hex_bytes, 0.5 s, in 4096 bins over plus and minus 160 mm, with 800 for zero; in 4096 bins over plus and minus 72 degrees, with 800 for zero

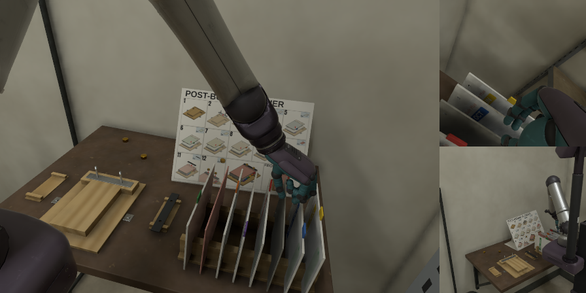R 178 396 448, 3 100 0, 97 -3 -22, 12, tips 15 33 124, 23 60 125, 6 61 125, -10 40 66, -21 39 60. Base. Camera 592, 4 53 84, 100 -7 0

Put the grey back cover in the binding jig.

7F37F0970800800800DEB800800800800800800800800800800800800800800800800800800
